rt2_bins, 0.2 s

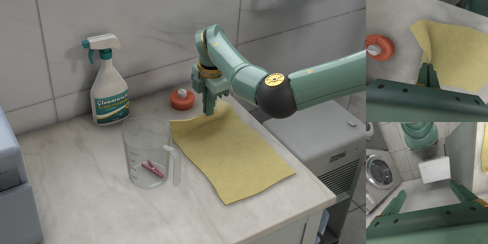R 377 6 1135, 0 0 -100, 0 100 0, 110. L 467 495 876, 0 0 -100, -100 -2 0, 3. Camera -478 1116 1750, 67 -39 -63, -49 -87 1

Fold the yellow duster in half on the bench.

0 128 128 128 128 128 128 0 116 128 132 129 123 128 245
